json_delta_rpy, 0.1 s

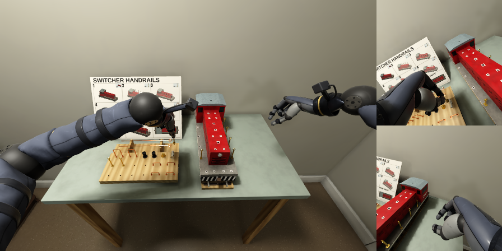R 580 -321 1013, 8 50 -86, 100 0 9, 4, tips 15 32 125, 16 60 125, 6 43 74, -10 40 66, -21 39 59. L 546 44 986, 6 -17 -98, -100 -7 -5, 0, tips 15 -38 125, 17 -50 125, 7 -44 67, -10 -42 59, -22 -40 53. Base. Camera 135 -2 1373, 76 -2 -65, -2 -100 0

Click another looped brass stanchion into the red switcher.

{"left": {"position": {"x": 4.2, "y": -14.1, "z": 0.1}}}
